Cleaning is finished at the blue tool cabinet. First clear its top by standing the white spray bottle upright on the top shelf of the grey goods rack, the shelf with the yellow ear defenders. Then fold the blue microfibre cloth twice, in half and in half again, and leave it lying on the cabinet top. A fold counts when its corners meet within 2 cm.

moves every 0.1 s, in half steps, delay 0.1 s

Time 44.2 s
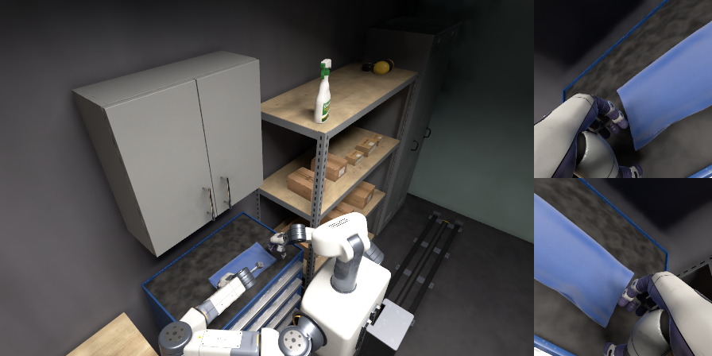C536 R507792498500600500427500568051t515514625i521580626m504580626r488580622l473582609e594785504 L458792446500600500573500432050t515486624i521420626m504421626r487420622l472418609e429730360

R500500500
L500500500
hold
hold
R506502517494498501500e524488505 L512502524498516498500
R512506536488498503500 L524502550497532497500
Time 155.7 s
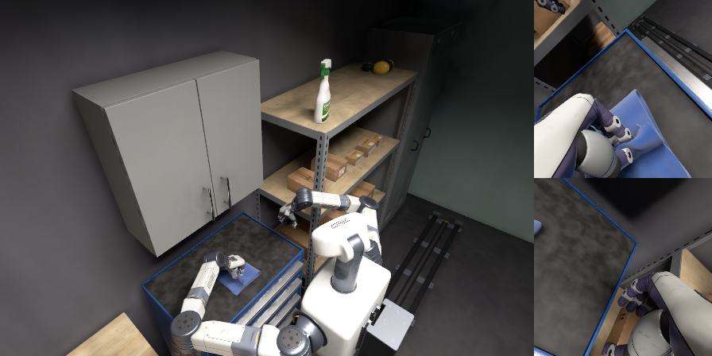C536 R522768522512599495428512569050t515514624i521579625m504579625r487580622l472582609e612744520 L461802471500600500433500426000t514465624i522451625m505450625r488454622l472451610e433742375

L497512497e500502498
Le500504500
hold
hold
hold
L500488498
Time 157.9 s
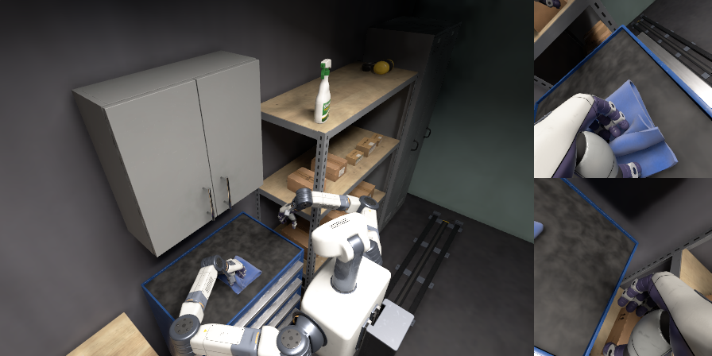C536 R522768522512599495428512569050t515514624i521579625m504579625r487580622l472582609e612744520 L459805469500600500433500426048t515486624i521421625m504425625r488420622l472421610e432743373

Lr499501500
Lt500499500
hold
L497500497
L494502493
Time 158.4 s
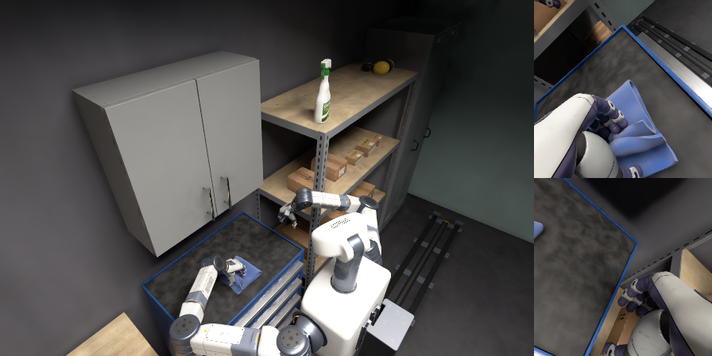C536 R522768522512599495428512569050t515514624i521579625m504579625r487580622l472582609e612744520 L459805469500600500433500426052t515487625i521419626m504420625r487419621l473417609e432743373

L492502490
L489500488
L484500485
L481500478
L473500469
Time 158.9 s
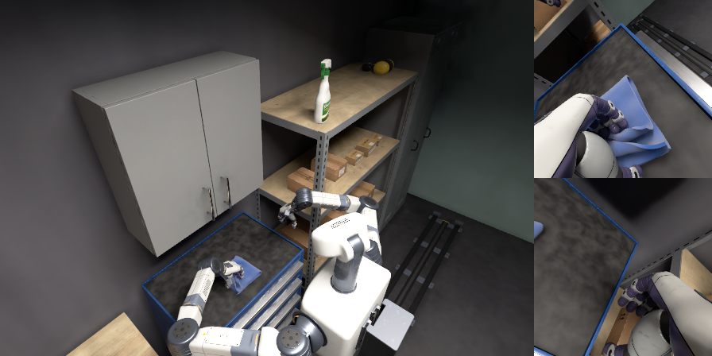C536 R522768522512599495428512569050t515514624i521579625m504579625r487580622l472582609e612744520 L456805465500600500433500426052t515487625i521419626m504420625r487419621l473417609e431743369

L465500461
L462494457e494490456
L464480459
L468456466
L475430473
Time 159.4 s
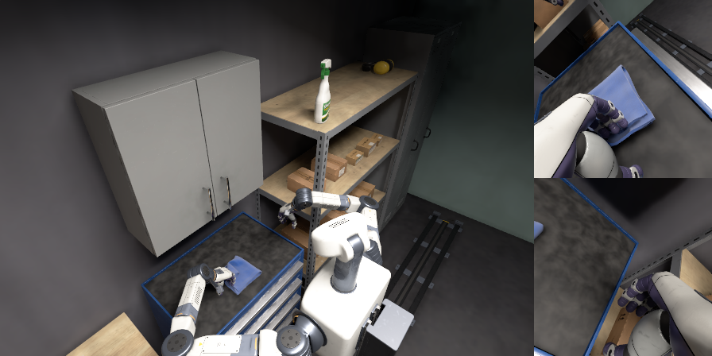C536 R521768522512599495428512569050t515514624i521579625m504579625r487580622l472582609e612743520 L446800455500600500433500426052t515487625i521419626m504420625r487419621l473417609e430741358

L481422480
L486434483
L492458490e498474490
L495482497e499484496
hold
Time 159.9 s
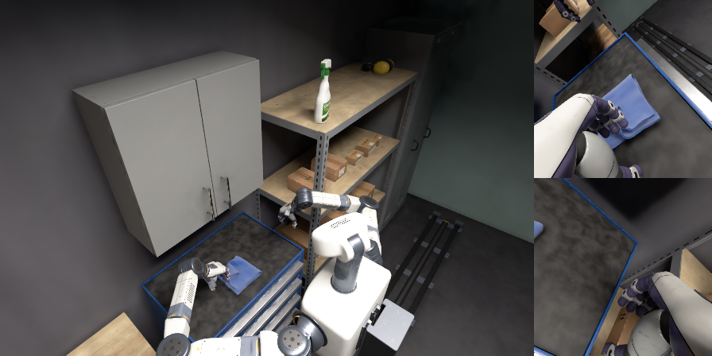C536 R522768522512599495428512569050t515514624i521579625m504579625r487580622l472582609e612743520 L443786451500600500433500426052t515487625i521419626m504420625r487419621l473417609e429734354

L500500500
hold
L502500502t500506500i500495500m500494500r500495500l500494500
L507500515500504500500t500518500i500483500m500482500r500483500l500487497
L515502529500508500500r500484500l500488497
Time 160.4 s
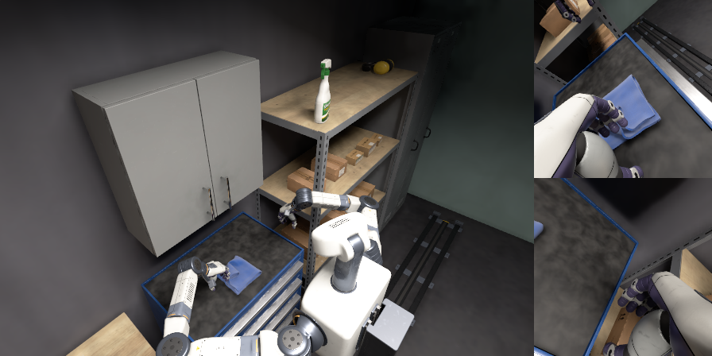C536 R522768522512599495428512569050t515514624i521579625m504579625r487580622l472582609e612743520 L443786451500600500433500426059t515490625i521416626m504416626r487415622l472413609e429734354

L524504544500512500500i500490499l500492497
L526506553500514500500
L530508561500518500500i500499500l500498499
L529510563500518500500
L527514566500518502500e518506578
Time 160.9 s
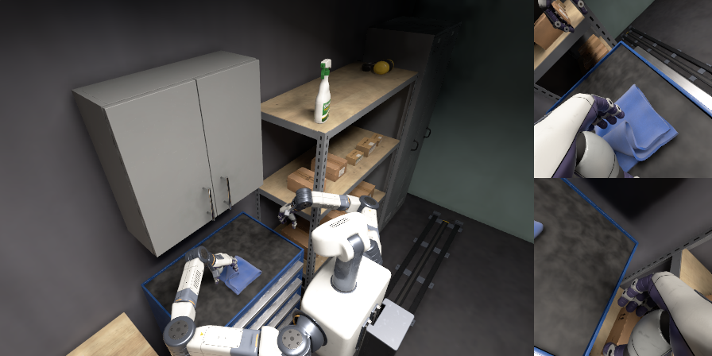C536 R522768522512599495428512569050t515514624i521579625m504579625r487580622l472582609e612743520 L450787464501600500424500435088t515505625i521402625m504402625r487402621l472402606e430736368

L524518562500518502500e521506575
L524518560502516500500e524512570
L520518553502514500500e525512564
L513516540500512500500
L509512529500510500500
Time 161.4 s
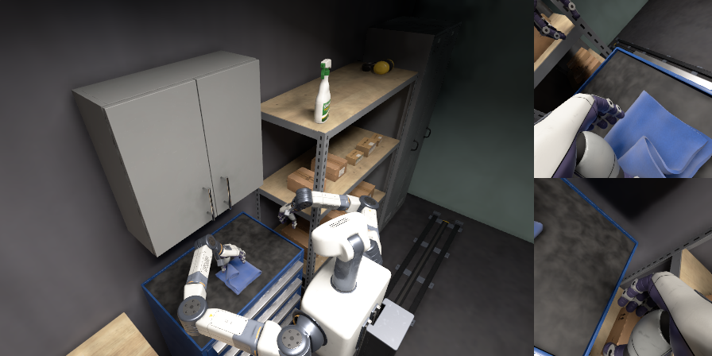C536 R522768522512599495428512569050t515514624i521579625m504579625r487580622l472582609e612743520 L456792480500600500415500447088t515505625i521402626m504402625r487402621l472401605e436739388

L505504515
L501500506
hold
hold
hold
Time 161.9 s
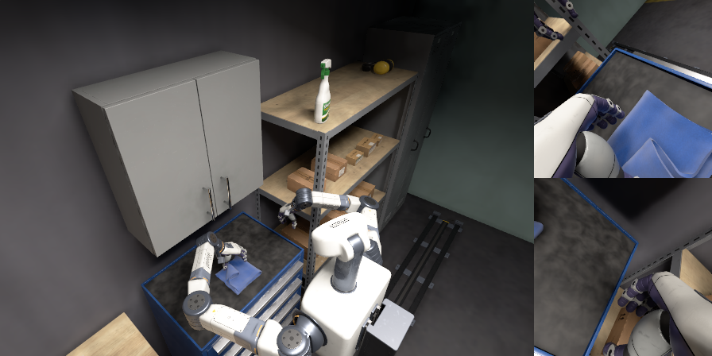C536 R522768522512599495428512569050t515514624i521579625m504579625r487580622l472582609e612743520 L457793483500600500414500450088t515505625i521402626m504402625r487402621l472401605e439740393

L493520495
L483542489
L474550485
L468544485
L460528486
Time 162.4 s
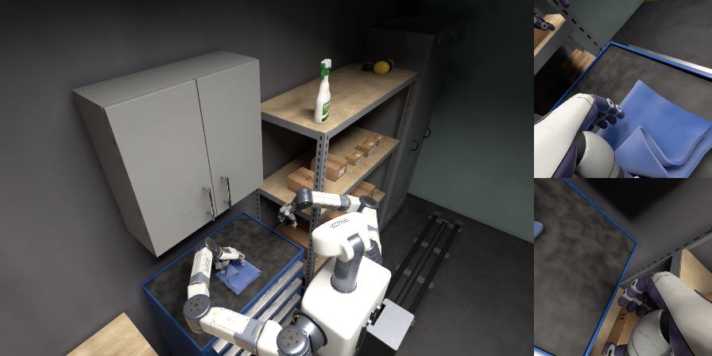C536 R522768522512599495428512569050t515514624i521579625m504579625r487580622l472582609e612743520 L453801481501600500414500450088t515505625i521402626m504402625r487402621l472401605e439744392

L457512489
L455502490e498494502
L453500490e500492500
L451498491e501494506
L451498491
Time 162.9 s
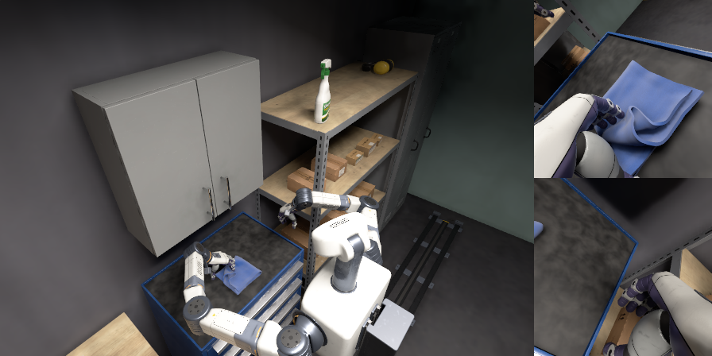C536 R522768522512599495428512569050t515514624i521579625m504579625r487580622l472582609e612743520 L441803477501600500414501450088t515505625i521402626m504402625r487402621l472401605e439745391

L450498489
L448496489
L445494492
L444492490
L447492483
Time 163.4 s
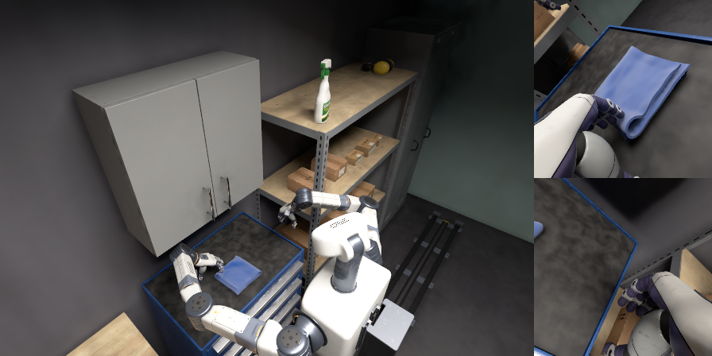C536 R522768522512599495428512569050t515514624i521579625m504579625r487580622l472582609e612743520 L425802474501600500414501450088t515505625i521402626m504402625r487402621l472401605e441744396

L453490476
L473488455500498502500
L498484435500496502500e451490400
L529482428500492500500
L557482436500488498500
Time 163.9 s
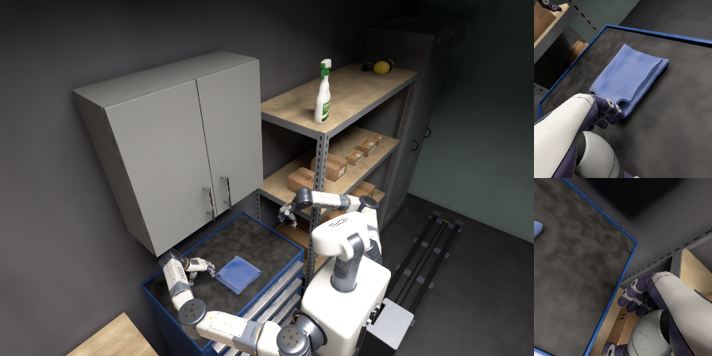C536 R521768522512599495428512569050t515514624i521579625m504579625r487580622l472582609e612743520 L421799462500600500415500447088t515505625i521402626m504402625r487402621l472401605e434742380

L578478447500486498500
L585466458500484500500e482480412
L579458468500486500500
L563458478500488498500
L542470486500492498500
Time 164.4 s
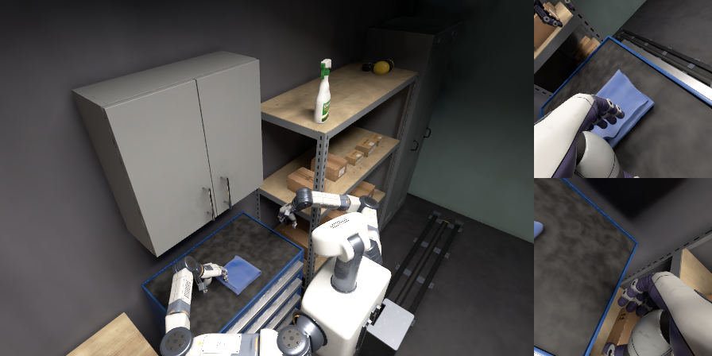C536 R522768522512599495428512569050t515514624i521579625m504579625r487580622l472582609e612743520 L441790451499600500423500437088t515505625i521402626m504402625r487402621l472401605e430737358

L518486496500496498500
hold
hold
hold
L500522516
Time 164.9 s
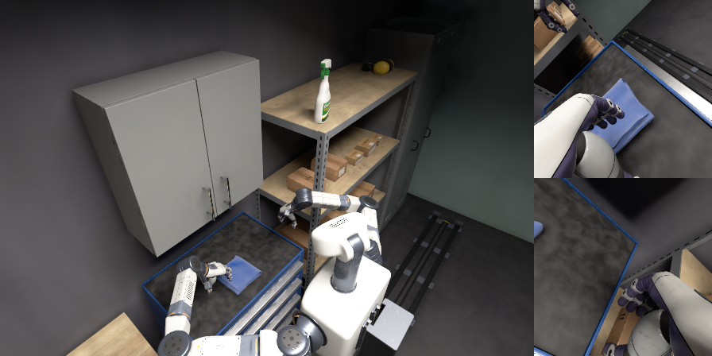C536 R522768522512599495428512569050t515514624i521579625m504579625r487580622l472582609e612743520 L443788451500600500424500435088t515505625i521402626m504402625r487402621l472401605e430737357

L499544531
L497554540
L490550539
L484540536e507516541
L476528532e507506539
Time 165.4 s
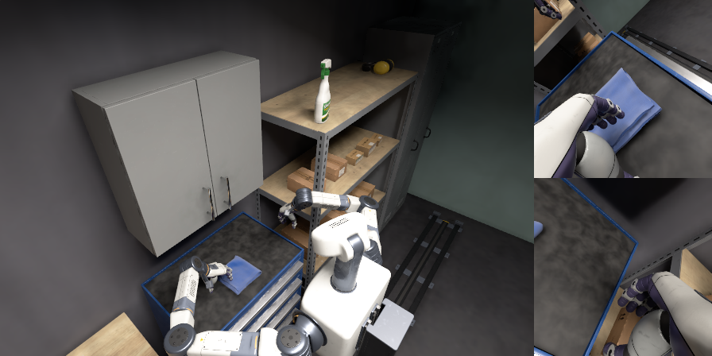C536 R522768523512599495428512569050t515514624i521579625m504579625r487580622l472582609e612743520 L442799459501600499424500435088t515505625i521402626m504402625r487402621l472401605e431742365

L474514529
L473508527
L473504525
L473502525
L472502523
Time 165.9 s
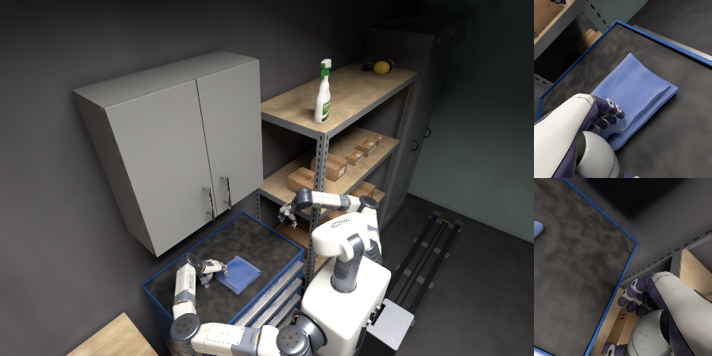C536 R522768522512599495428512569050t515514624i521579625m504579625r487580622l472582609e612743520 L435802466500600500424500435088t515505625i521402626m504402625r487402621l472401605e433744375

L474502522
L474500522
L472500523
L471498525
L469498525
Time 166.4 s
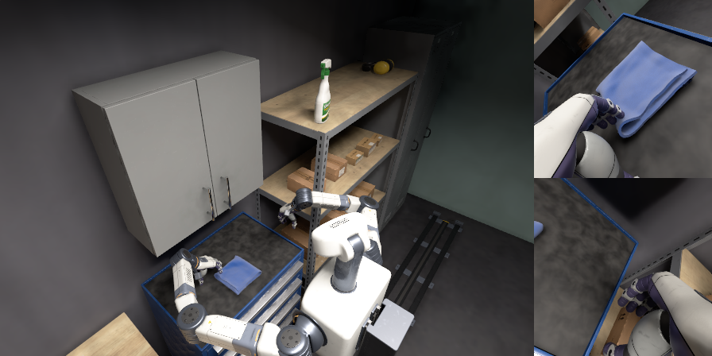C536 R522768522512599495428512569050t515514624i521579625m504579625r487580622l472582609e612743520 L428802472501600500424500435088t515505625i521402626m504402625r487402621l472401605e436744384

L466498524
L467496518
L465490500
L462486478
L471484455500502502500
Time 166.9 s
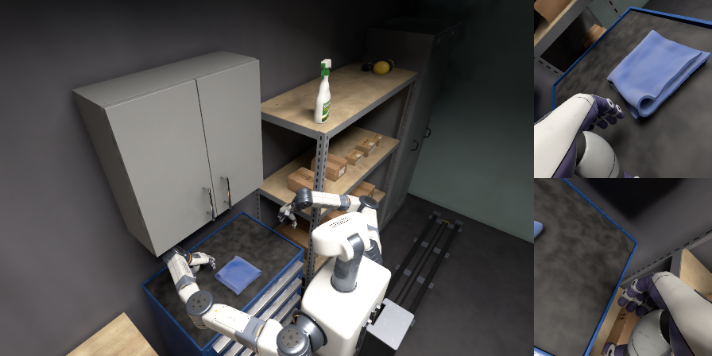C536 R522768523512599495428512569050t515514624i521579625m504579625r487580622l472582609e612743520 L419801476501600500424500435088t515505625i521402626m504402625r487402621l472401605e441744395

L486482440500506500500e468490431
L519484428500512500500e460490406
L549488425500516500500e465492397
L570482427500520500500e472490402
L574472438500520498500
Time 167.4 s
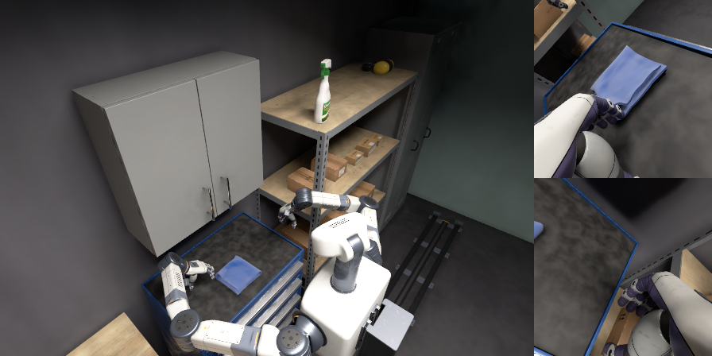C536 R521768522512599495428512569050t515514624i521579625m504579625r487580622l472582609e612743520 L424796457499600500417500445088t515505625i521402626m504402625r487402621l472401605e432741372

L565468459500516498500
L549470479500512498500
L527482494
hold
L500500500
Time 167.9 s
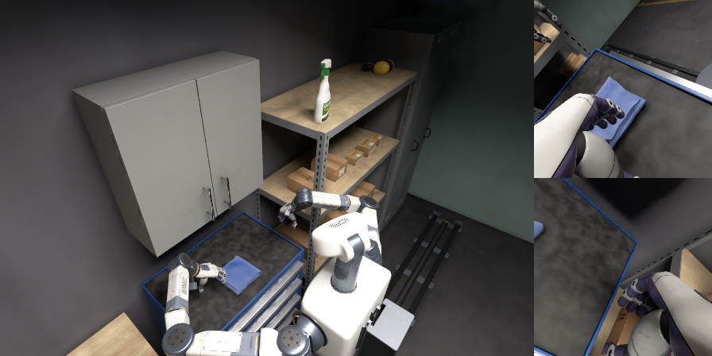C536 R522768522512599495428512569050t515514624i521579625m504579625r487580622l472582609e612743520 L435791451500600500412500452088t515505625i521402626m504402625r487402621l472401605e430739364

hold
hold
L487510515
L471522533500498500500
L456532551500494500500
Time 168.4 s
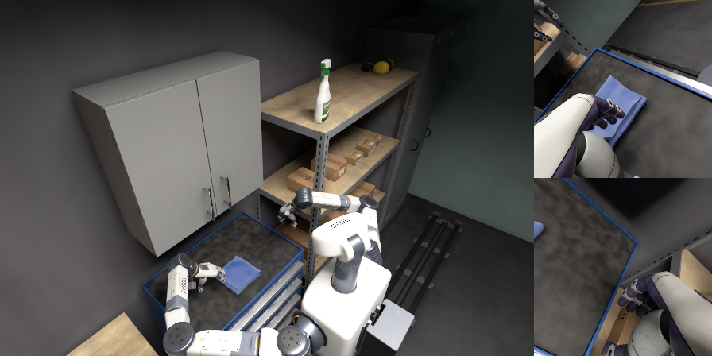C536 R522768522512599495428512569050t515514624i521579625m504579625r487580622l472582609e612743520 L433792453500600500412500452088t515505625i521402626m504402625r487402621l472401605e430739365

L448532561500492500500
L446524568500492502500e525500595
L449516567500492502500
L460510558500494502500
L473506543500496502500
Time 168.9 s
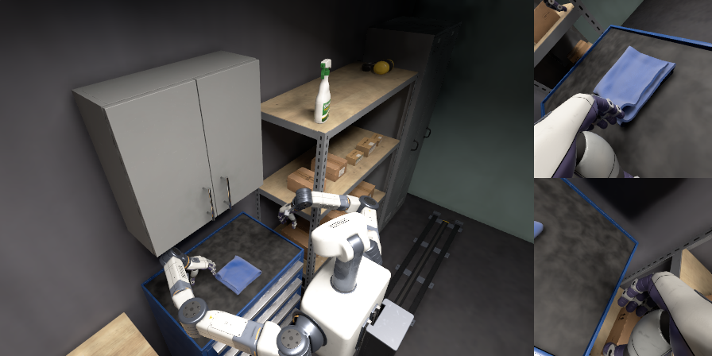C536 R522768522512599495428512569050t515514624i521579625m504579625r487580622l472582609e612743520 L420798469501600500416501446088t515505625i521402626m504402625r487402621l472401605e436742387

L484502522
L494500508
hold
hold
hold
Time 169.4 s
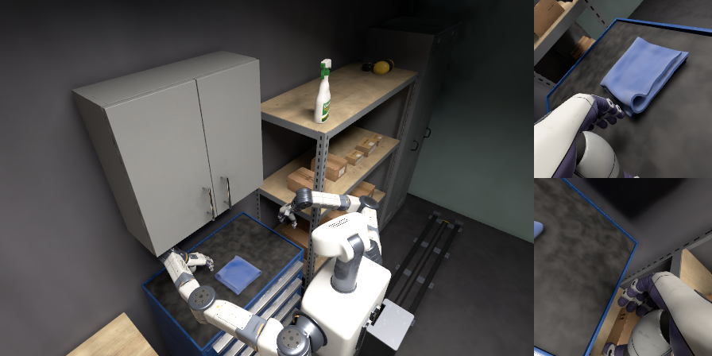C536 R522768522512599495428512569050t515514624i521579625m504579625r487580622l472582609e612743520 L417799473500600500416500445088t515505625i521402626m504402625r487402621l472401605e442741399

L519490494
L542482484
L556484477
L559494479
L550506487e484502458
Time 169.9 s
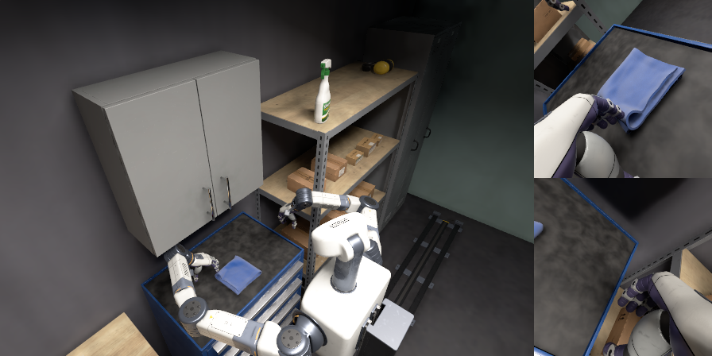C536 R522768522512599495428512569050t515514624i521579625m504579625r487580622l472582609e612743520 L428796469499600500416499445088t515505625i521402626m504402625r487402621l472401605e435742385

L534514496
L513520503
L497524507
L488524509
L490524508
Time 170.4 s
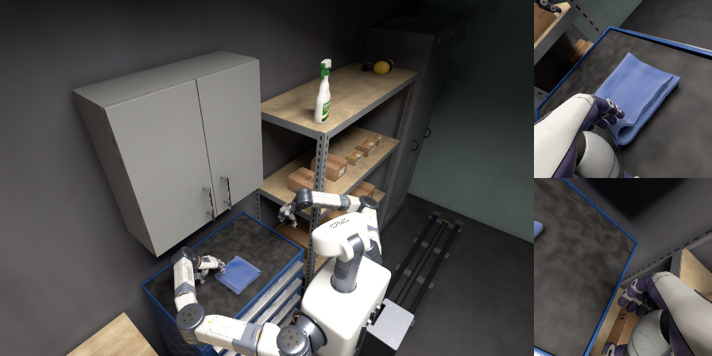C536 R522768522512599495428512569050t515514624i521579625m504579625r487580622l472582609e612743520 L431801470500600500416500445088t515505625i521402626m504402625r487402621l472401605e436744384

L492522508
L495520507
L497518505
L496518501
hold
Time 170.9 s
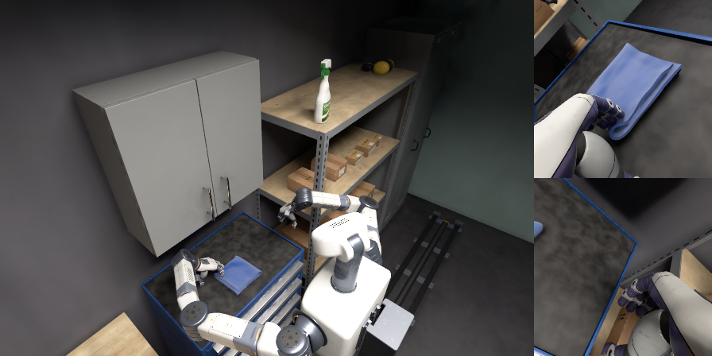C536 R522768522512599495428512569050t515514624i521579625m504579625r487580622l472582609e612743520 L429807471500600500416500445088t515505625i521402626m504402625r487402621l472401605e437747387

L500504500
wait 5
L498498500
L498484500
L498470502
L494462501
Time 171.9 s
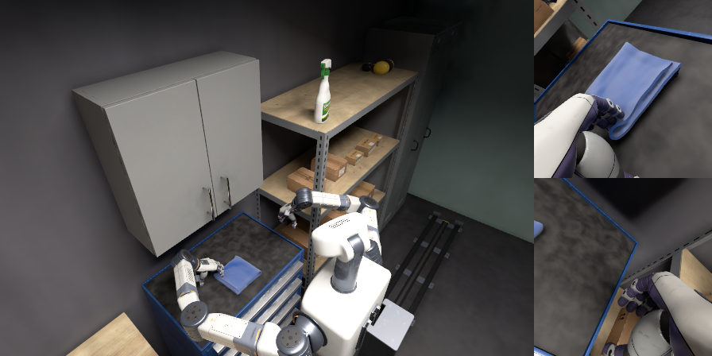C536 R522768522512599495428512569050t515514624i521579625m504579625r487580622l472582609e612743520 L429806471500600500416500445088t515505625i521402625m504402625r487402621l472401605e437746387

L488464501
L470472505
L453484509
L449494509
L457496508
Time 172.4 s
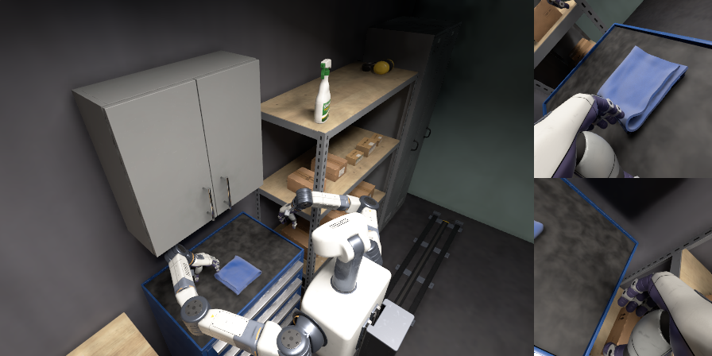C536 R522768522512599495428512569050t515514624i521579625m504579625r487580622l472582609e612743520 L422798472500600500416500445088t515505625i521402626m504402625r487402621l472401605e440742394

L476498503
L492498500
hold
hold
hold
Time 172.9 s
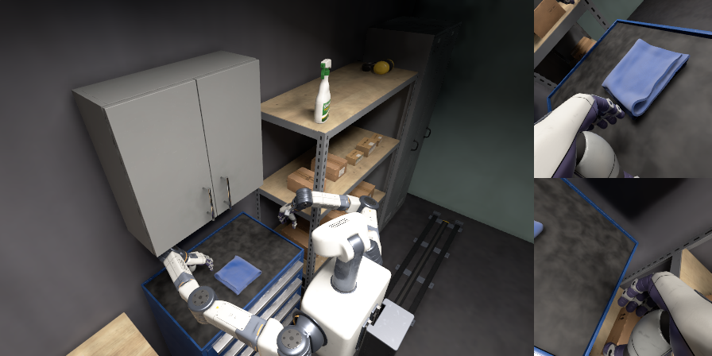C536 R522768522512599495428512569050t515514624i521579625m504579625r487580622l472582609e612743520 L417797473500600500416500445088t515505625i521402626m504402625r487402621l472401605e442741398

hold
L506500482502492498500e473498451
L514498464503482497500
L519498447503476495500
L527496439507470494500
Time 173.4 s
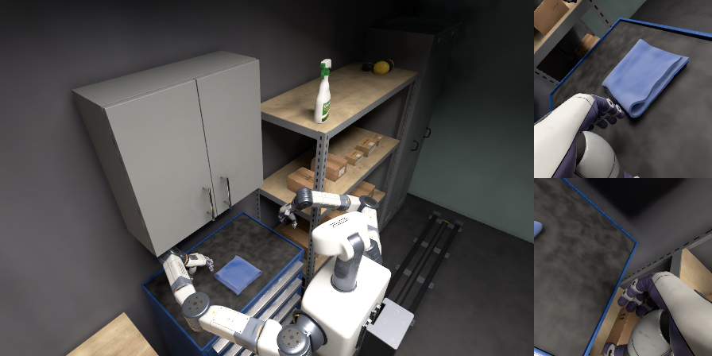C536 R522768523512599495428512569050t515514624i521579625m504579625r487580622l472582609e612743520 L419797469501600501421501439088t515505625i521402626m504402625r487402621l472401605e435742383

L534494431511462493500
L541492427515456493500
L545490428519450492500e495496343
L550490429523446491500
L551490435524446490500
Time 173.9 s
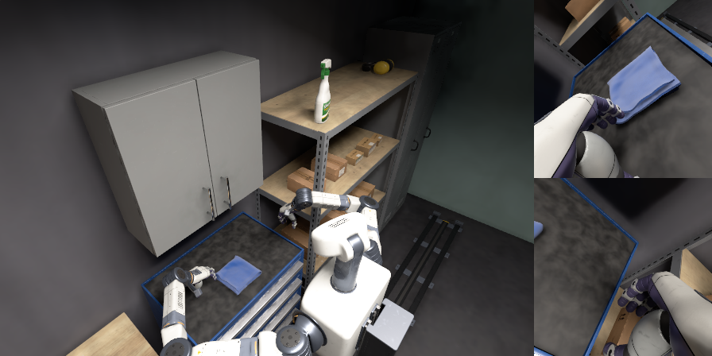C536 R522768522512599495428512569050t515514624i521579625m504579625r487580622l472582609e612743520 L427796453503599512446512417088t515505625i521402626m504402625r487402621l472401605e430742350

L549490446525450492500
L540490460521460493500
L534492468517466494500
L530496471515468495500
L532494470514470497500
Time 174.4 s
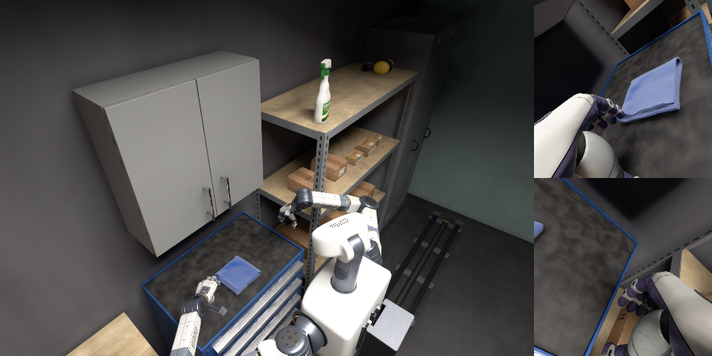C536 R522768522512599495428512569050t515514624i521579625m504579625r487580622l472582609e612743520 L438793440499595532485532406088t515505625i521402626m504402625r487402621l472401605e436739322

L530494471514472497500e530526450
L526494471514472497500
L526496471513470495500
L525494474514470497500
L520496479512476497500
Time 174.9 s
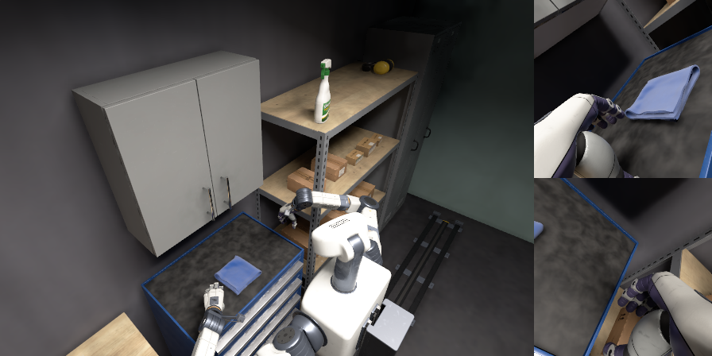C536 R522768522512599495428512569050t515514624i521579625m504579625r487580622l472582609e612743520 L446791433493590543511543411088t515505625i521402626m504402625r487402621l472401605e444744309

L510496490
hold
hold
L498502502500500500500
hold
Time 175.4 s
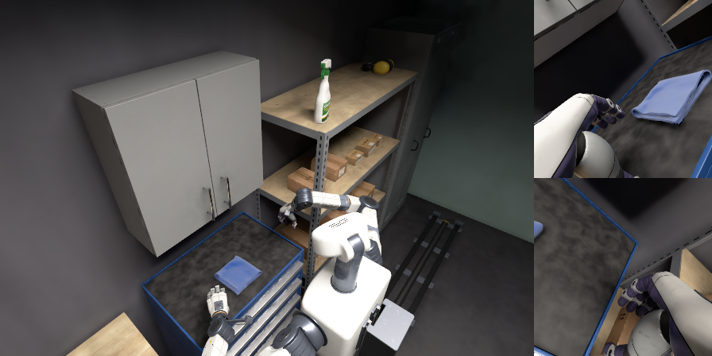C536 R522768522512599495428512569050t515514624i521579625m504579625r487580622l472582609e612743520 L449790430489588546521548415088t515505625i521402626m504402625r487402621l472401605e447746306

hold
L508502508495494497500t500496500i500504500m500504500r500505500l500501500
L515506519490486494500t500489500i500512500m500512500r500513500l500507503
L521508530486480493500t500489500i500511500m500512500r500513500l500505502
L524508535481476490500t500490500i500511500m500512500r500512500l500514503e477558571
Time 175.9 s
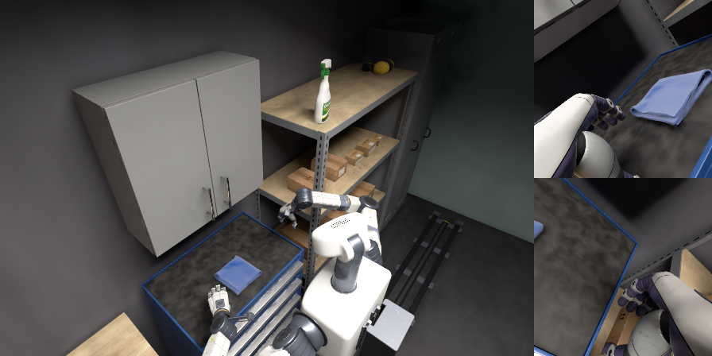C536 R522768522512599495428512569050t515514624i521579625m504579625r487580622l472582609e612743520 L450791433488590542528543414071t515497625i521411626m504410625r487411621l472405607e444751312

L527508537481476488500t500490500i500511500m500512500r500512500l500517502
L527508537481476490500t500491500i500511500m500510500r500505500l500509501
L527508537481474490500t500491500i500505500m500505500r500505500l500505500
L527510537479474490500t500499500i500502500
L525510537479474490500t501488498i500508499m500505499l500502500
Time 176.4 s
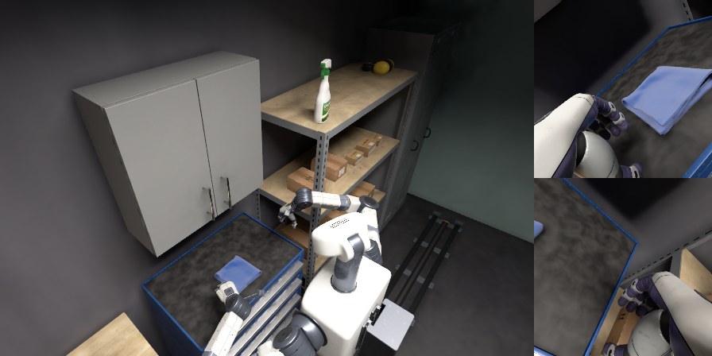C536 R522768522512599495428512569050t515514624i521579625m504579625r487580622l472582609e612743520 L457794441490596525549527417044t515484625i521424626m504424626r487423621l472421609e440763331

L527510539481474488500t500497499i500503499m500502499
L527510537481474490500t501487498i500506499m500504499
L524510535481476490500t500504501i500496501m500498501
L524516534484478491500i500496501m500498501
L521522530486484493500t499507501e513512569
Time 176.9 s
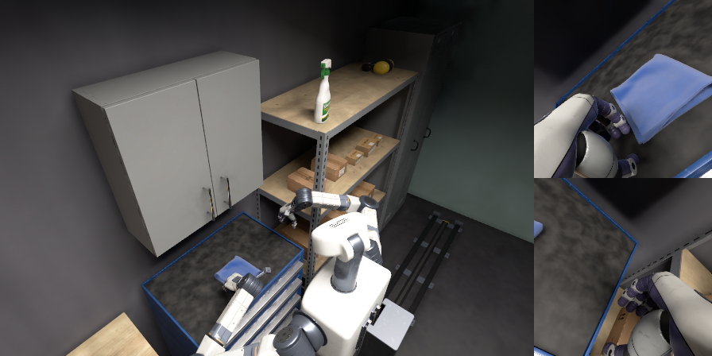C536 R522768522512599495428512569050t515514624i521579625m504579625r487580622l472582609e612743520 L465797451498600505570505429034t516476624i521428625m504427625r487425622l472423609e442773363

L517528521491490496500e511510541
L509532512
L505532503
L502524500
L500522500
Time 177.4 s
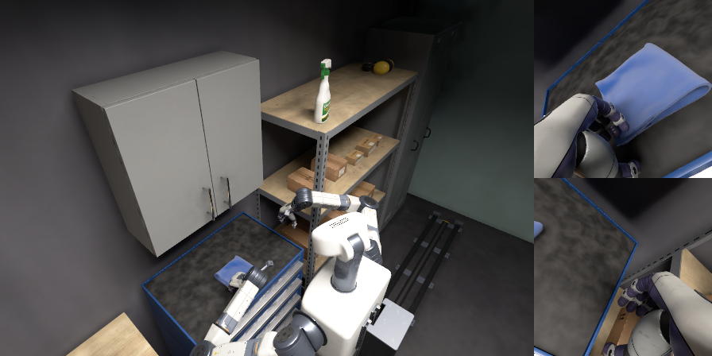C536 R522768522512599495428512569050t515514624i521579625m504579625r487580622l472582609e612743520 L468804454500600500575500434040t515481625i521426626m504426625r487425622l472423609e444776368

L500522500
L500514500
hold
hold
hold
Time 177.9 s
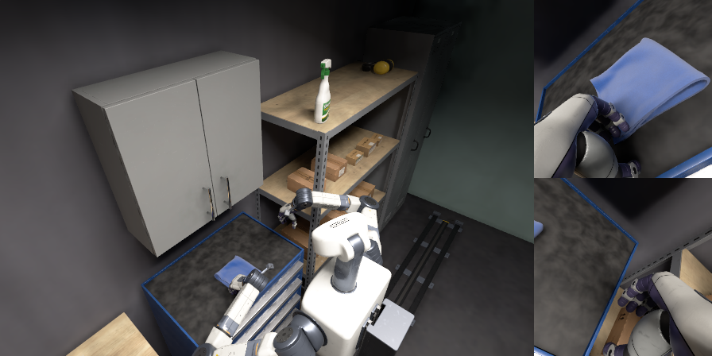C536 R522768522512599495428512569050t515514624i521579625m504579625r487580622l472582609e612743520 L468808454500600500575500433040t515481625i521426626m504426625r487425622l472423609e445777367

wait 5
Li500500499
hold
hold
hold
L500482500m500499500
L500464500500502500500i500500501
L495456495502504502500
L491460488507508503500
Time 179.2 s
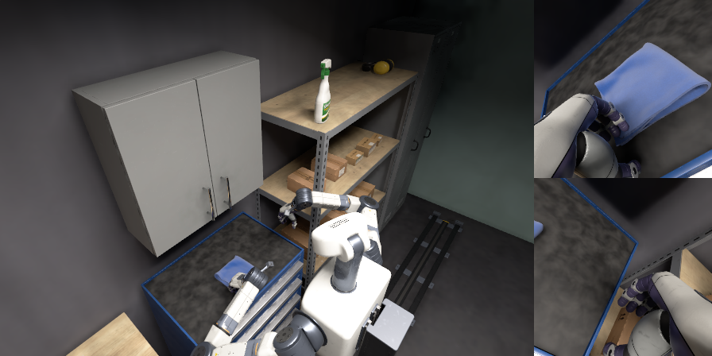C536 R522768522512599495428512569050t515514624i521579625m504579625r487580622l472582609e612743520 L467802454499600501574501432041t515481625i521426625m504425625r487425622l472423609e444775368

L482470475512516506500m500501500
L474480465517522511500e477474417
L470484458519526512500
L469486456521528512500
L469488456521528512500
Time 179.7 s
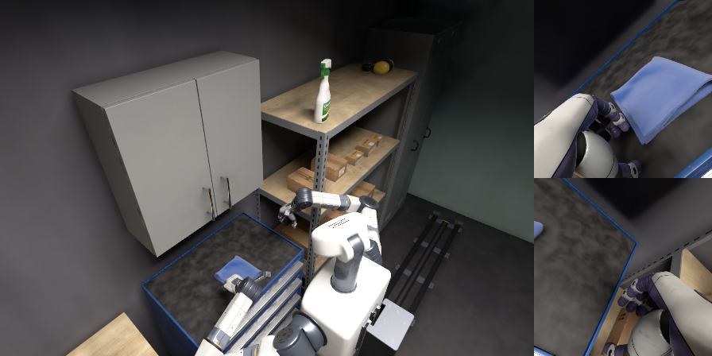C536 R522768522512599495428512569050t515514624i521579625m504579625r487580622l472582609e612743520 L462796447493599514560515422040t515481625i521426626m504426625r487425622l472423609e440770352

L469488456521528512500
R500500500 L470488458521528512500
L468488458521528512500
L470488458521526512500
L470488460521526510500
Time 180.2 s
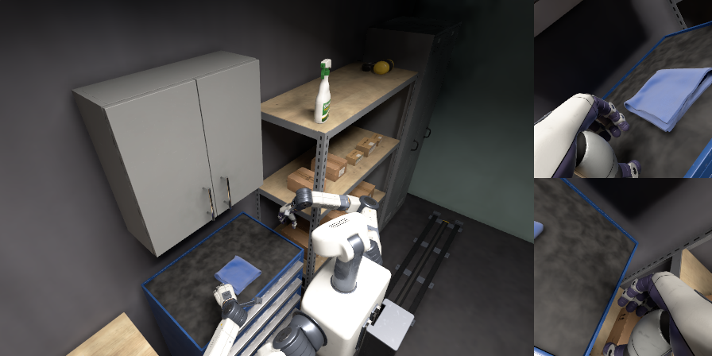C536 R522768522512599495428512569050t515514624i521579625m504579625r487580622l472582609e612743520 L453793436488593535536537414040t515481625i521426626m504426625r487425622l472423609e442758321

L476490468516522509500
L482492475512516508500
L491498486507510503500
L497500497
hold
